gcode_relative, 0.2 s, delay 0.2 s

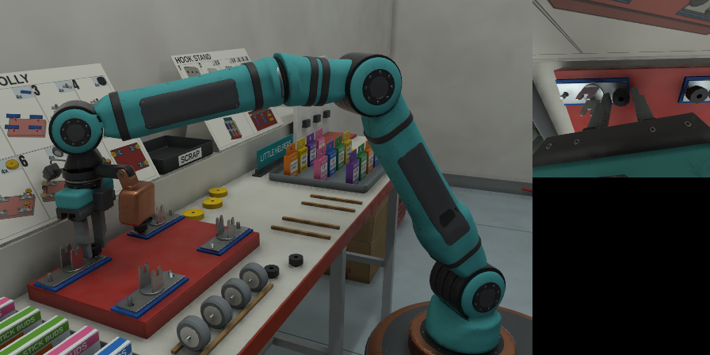R 689 586 60, 0 0 -100, 17 -98 0, 36. Base. Camera 38 1196 447, 41 -86 -30, -90 -43 -2

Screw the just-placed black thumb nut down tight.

G91 G1 X0.1 Y-0.7 Z0.0 A0.2 B0.0 C-20.8 S17.0
